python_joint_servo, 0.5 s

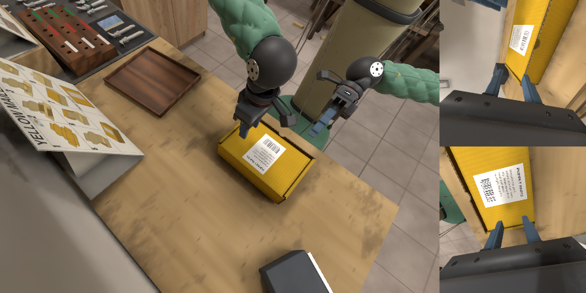R joints 74 18 -100 92 72 -75 -20, 735 85 145, 3 1 -100, 99 12 4, 40. L joints -9 34 -34 127 -35 -60 -26, 588 203 131, 91 10 -40, -40 -4 -92, 40. Torso joints 890. Base. Camera 1007 244 612, -33 -32 -89, -76 65 5
right.servo_j([1.297, 0.322, -1.747, 1.601, 1.256, -1.303, -0.344])
right.gripper.move(0.040)
left.servo_j([-0.150, 0.591, -0.593, 2.213, -0.606, -1.042, -0.449])
left.gripper.move(0.040)
torso.move(0.890)
base.move(0.000, 0.000, 0.000)

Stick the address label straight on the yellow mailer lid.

right.servo_j([1.342, 0.514, -1.733, 1.801, 1.275, -1.336, -0.351])
left.servo_j([-0.136, 0.817, -0.456, 2.294, -0.301, -1.056, -0.461])
base.move(0.000, 0.000, -0.001)
